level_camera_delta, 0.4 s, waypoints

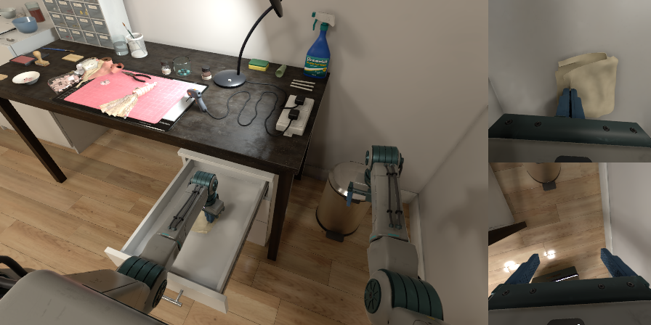R 394 702 474, 14 99 -7, 86 -16 -48, 110. L -128 866 537, 0 100 -1, -85 1 53, 1. Head 21 46. Camera 1371, 0 72 69, 100 0 0

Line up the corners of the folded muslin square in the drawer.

R500500500500499501500 L497500502500502500499 E502501
